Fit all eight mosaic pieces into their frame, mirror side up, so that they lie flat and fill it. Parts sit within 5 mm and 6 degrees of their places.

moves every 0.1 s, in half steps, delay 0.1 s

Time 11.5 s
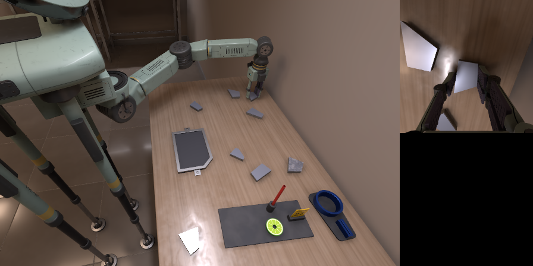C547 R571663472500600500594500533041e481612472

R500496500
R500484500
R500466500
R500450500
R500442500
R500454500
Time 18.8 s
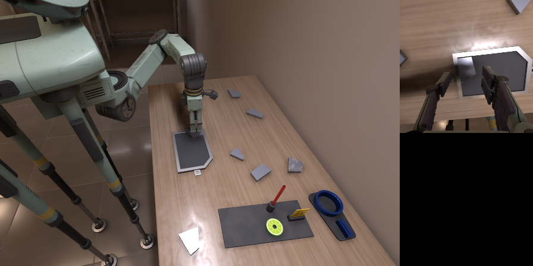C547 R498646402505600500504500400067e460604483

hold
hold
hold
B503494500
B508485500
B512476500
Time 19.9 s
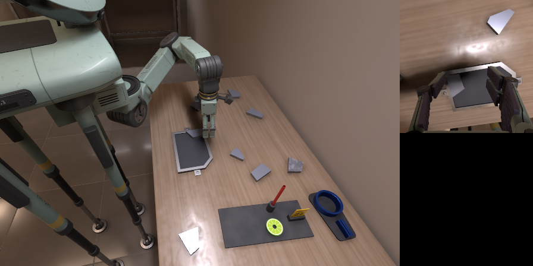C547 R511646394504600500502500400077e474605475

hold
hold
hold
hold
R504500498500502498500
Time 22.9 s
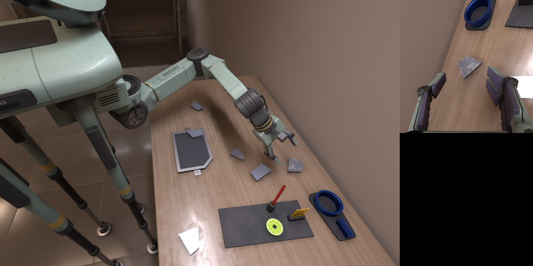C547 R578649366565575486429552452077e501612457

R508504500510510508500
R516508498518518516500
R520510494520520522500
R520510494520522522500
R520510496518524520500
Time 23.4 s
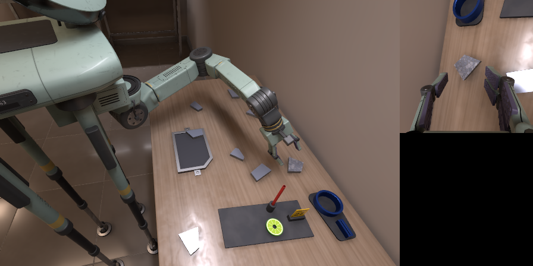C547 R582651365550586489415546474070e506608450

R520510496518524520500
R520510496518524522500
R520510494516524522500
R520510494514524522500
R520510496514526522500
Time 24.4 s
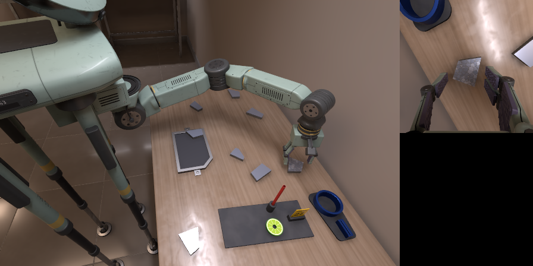C547 R592657363508600498403508524070e520610424

R504524498506522518500
R502522500504514510500
R502520500
R500512502
R500506500
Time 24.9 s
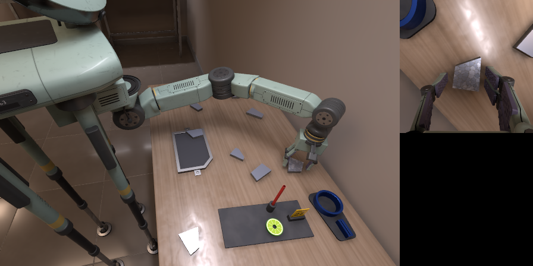C547 R592662363500600500406500534070e522613418

R500502500
hold
R500500500500500500478
hold
hold
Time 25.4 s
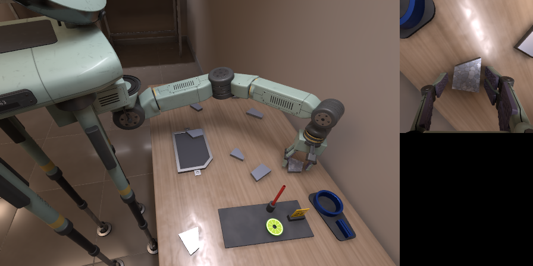C547 R592663363500600500406500534060e522613418

hold
hold
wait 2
R500496500
R500490500
R500474500
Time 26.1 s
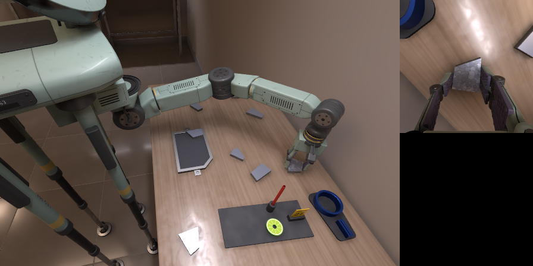C547 R592662363500600500406500534050e522612418

R500458500
R500446500
R500444500
R500462500
hold
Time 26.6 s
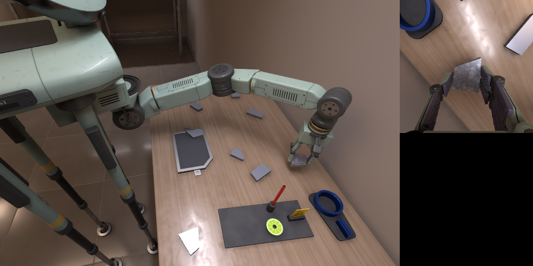C547 R592650363500600500406500534050e521607416

hold
hold
hold
hold
B499502500
B497508500
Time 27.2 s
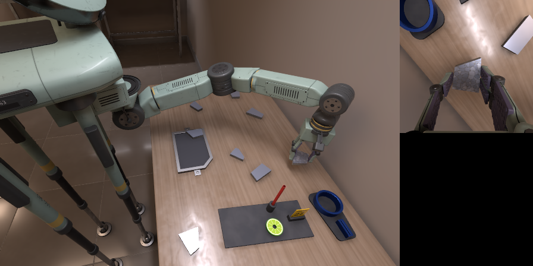C547 R592650363500600500406500534050e521607416

B495516500
B492524500
B489530500
B487534500
B487538500
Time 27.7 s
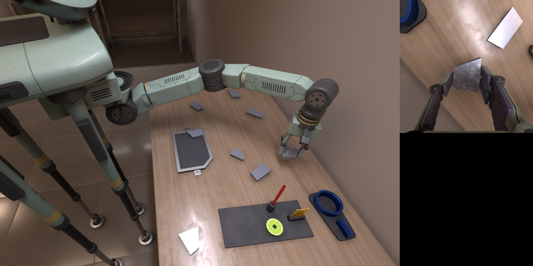C547 R582650371500600500406500534050e510607424

B486540501
B487538501
B488534500
B490530500
R500500500 B492523500
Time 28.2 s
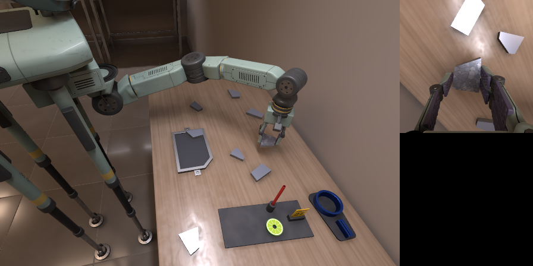C547 R564650385500600500406500534050e494607437

B494516500
B497507500
hold
hold
R466500504500472500500
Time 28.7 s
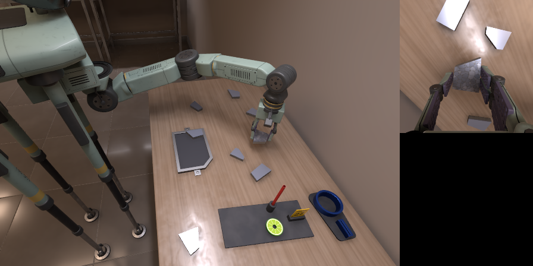C547 R562650387500600500405500532050e491607440

R432498509500444500500
R416498513500432500500
R416500511500430500500
R414500511500428502500
R414498511498428502500
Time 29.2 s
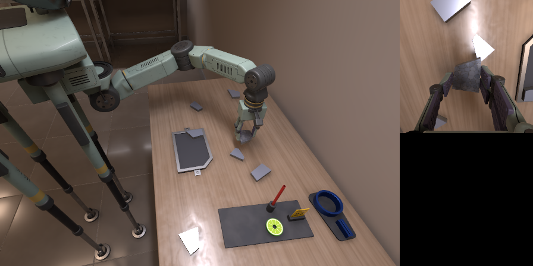C547 R542650389501600500403501476050e484603458

R416498511498430502500
R414500513500428502500
R416500511500430502500
R416500511498430502500
R414500511498428502500e471500542
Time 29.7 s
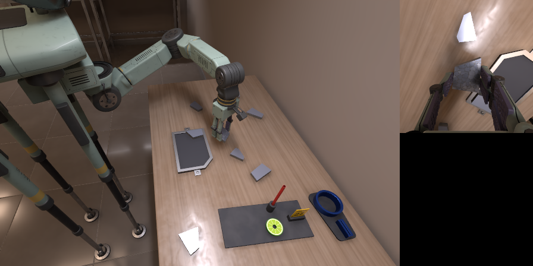C547 R519650392501600500437500422050e474596470

R416500511500430502500e472502538
R414500511500428502500e474504534
R412500511500428502500e472502534
R414502511498428502500e470500532
R418508511500430502500e476506528
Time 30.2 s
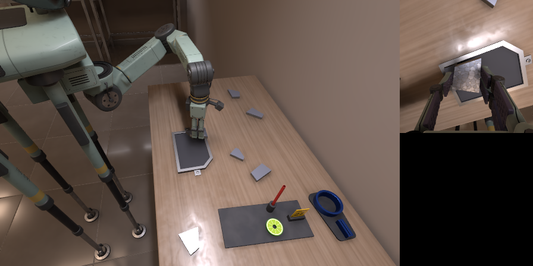C547 R495651395501600500503500400050e466597480

R428520509500434502500e480508524
R444530507500444502500e482500518
R468524504500466502500e486494510
hold
hold
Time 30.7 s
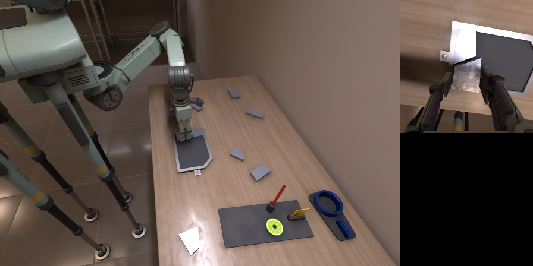C547 R485655396501600500536500407050e462597484

hold
R498506500
R498514500500498500500
R498518500
R500518500
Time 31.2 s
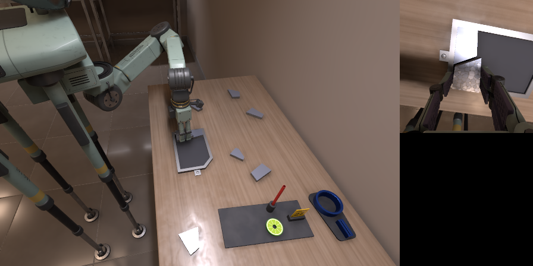C547 R484658397500600500536500407050e462597484

R500518500
R500514502
R498508506
R494504508
R496502506
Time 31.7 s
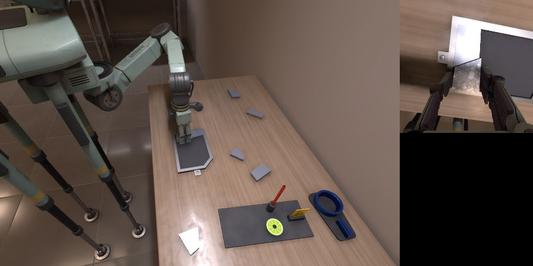C547 R484661398500600500536500407050e462599485

R498502502
hold
hold
R498502500500498500500
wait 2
R498502500500500500507
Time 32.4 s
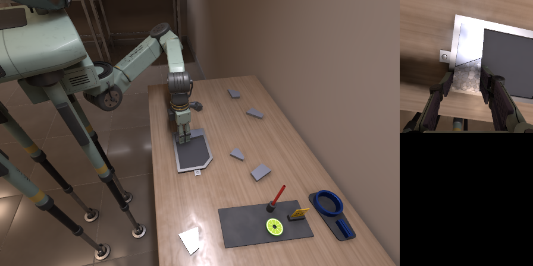C547 R484661398500600500537500407050e461599485

hold
hold
hold
R500494500
R504460502498498494500
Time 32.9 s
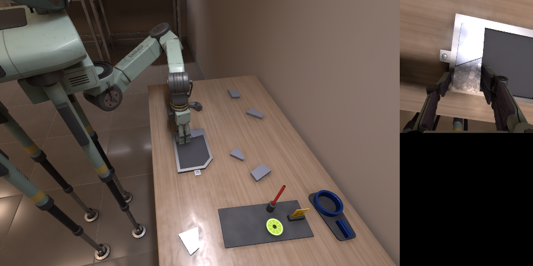C547 R483660398500600500537500407058e461598485

R512430512496496486500
R533442542494492478500e446494541
R553472571496490470521e431518559
R563492587498488466500
R563496587500488464500
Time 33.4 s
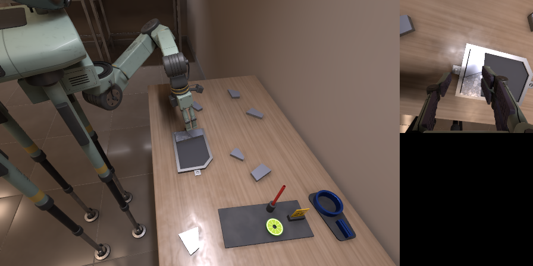C547 R493650410522598497542488410061e447599496

R563496589504488464500
R563498587506488466500
R563500587508488464500
R561498585510488464500
R561496585510488468500
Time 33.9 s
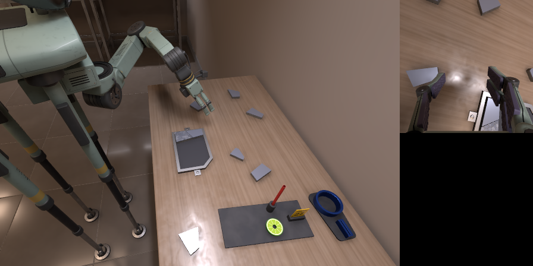C547 R511649436554584507547477414079e428605505

R561498585510488472500
R561500587510486482500
R561500589506486492500
R563498591504486496500
R561500589504488496500
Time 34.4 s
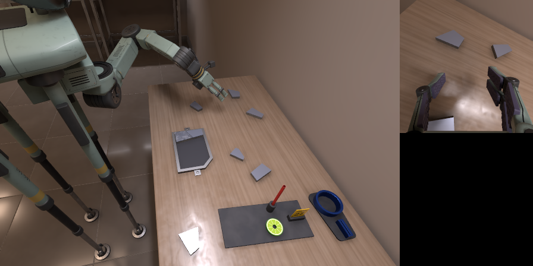C547 R526649457561577517553477419079e422609508

R555498581504488496500
R545500565504490496500
R526500538
hold
hold
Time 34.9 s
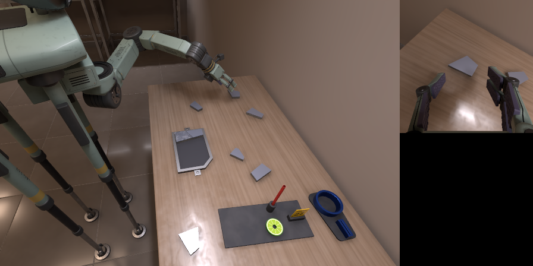C547 R535649471561575523558477421079e423611508

hold
hold
R508504502490490508491
R516508504480482514500
R522512506476478518500
R520512506476478518500
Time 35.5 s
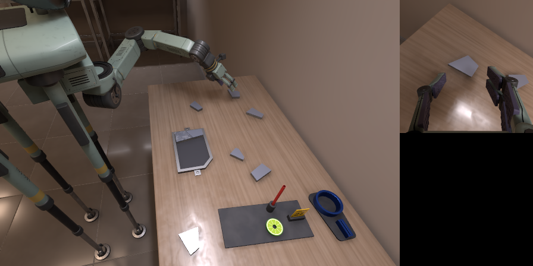C547 R538650472553583520567474431069e429611507

R518510506478476518500
R518510506480476518500
R520510506480476518500
R520510506480476518500
R518510506482474520500
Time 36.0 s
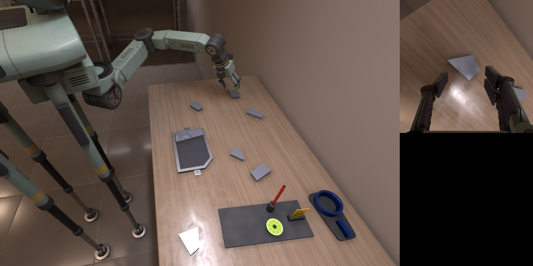C547 R542653473536593513583475451070e441611502

R518510504484474520500
R518512506486474520500
R518512506486474520500
R516514504488474520500
R514518502488474522500
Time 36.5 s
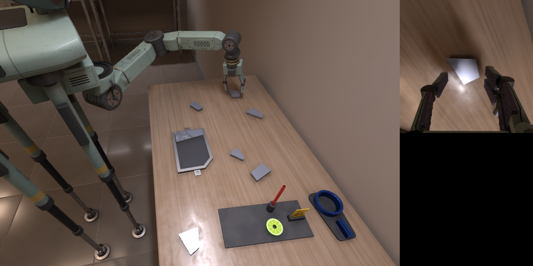C547 R548656475513599505597488478069e454611496

R508522502490474520500
R504524502494478518500
R502522502496488510500
R502518500
R500512502
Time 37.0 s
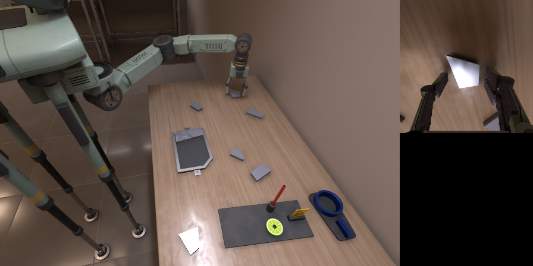C547 R549662475500600499600500493070e461614491

R500506500
R500502500
hold
R500500500500500500478
R500500500
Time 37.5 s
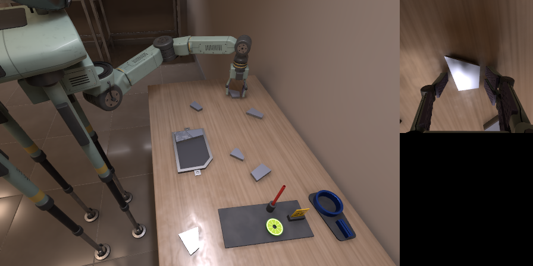C547 R549663475500600500600500493069e461614491

hold
hold
hold
hold
hold
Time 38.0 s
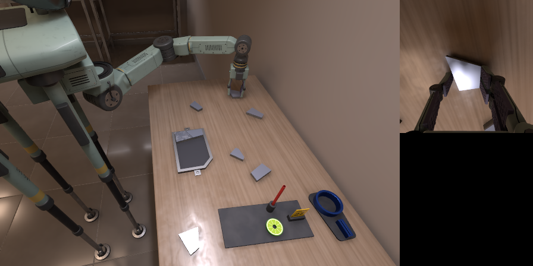C547 R549663475500600500600500493050e461614491

R500498500
R500492500
R500474500
R500456500
R500444500
R500444500
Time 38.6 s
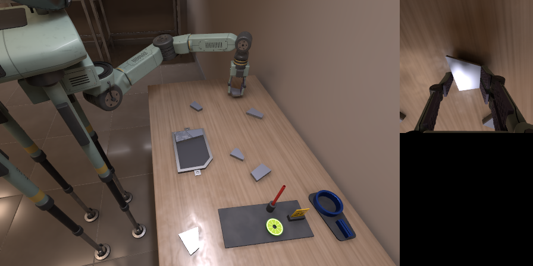C547 R549656475500600499600500493050e461610490

R500464500
R500486498
hold
R500500500
hold
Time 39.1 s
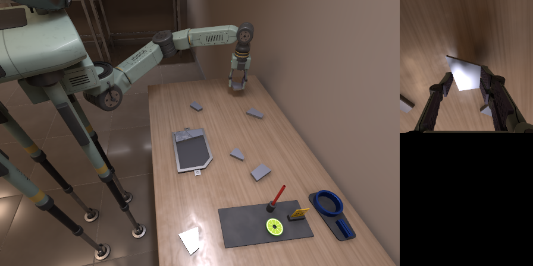C547 R549650475500600500600500493050e461608489

hold
hold
R498500502
hold
R500500500
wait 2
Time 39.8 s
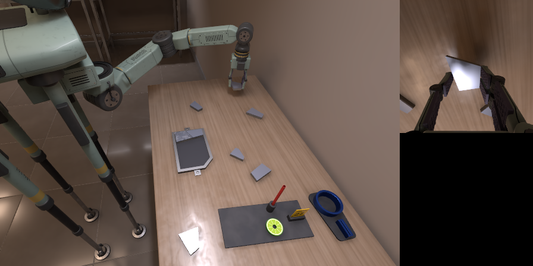C547 R549650475500600499600500493050e461608489

R480500472500524500500
R459500442500552500500
R449498427502564500500
R447498427500566502500
R447500427500566502500e480484510
